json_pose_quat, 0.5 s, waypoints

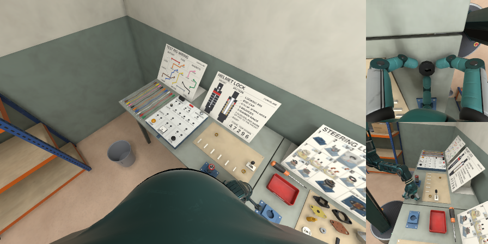R 197 -273 -2, 0 0 -100, -21 98 0, 41, tips 0 -29 137, 25 14 136, -25 14 136. Base. Camera 102 -2 833, 57 -1 -82, -2 -100 0
{"arm": {"position": [0.197, -0.273, -0.002], "rotation": [0.001, -0.104, 0.995, 0.002], "gripper": 0.041, "thumb": [0.000, -0.029, 0.137], "index": [0.025, 0.014, 0.136], "middle": [-0.025, 0.014, 0.136]}, "base": [0.000, 0.000, 0.000]}

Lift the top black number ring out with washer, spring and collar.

{"arm": {"position": [0.205, -0.265, 0.045], "index": [0.025, 0.015, 0.136]}}
